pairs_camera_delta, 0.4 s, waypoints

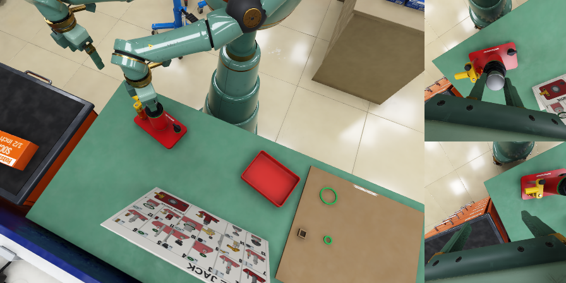R -396 -269 752, -1 37 93, 81 55 -21, 110. L -196 -126 763, 0 37 93, 41 85 -33, 37. Base. Camera 853, 1 -37 -93

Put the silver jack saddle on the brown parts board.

R: position x=+0 y=+0 z=+0 | L: position x=+0 y=-15 z=-36 rotation rx=-0.2 ry=-0.1 rz=+0.0 grip=-4
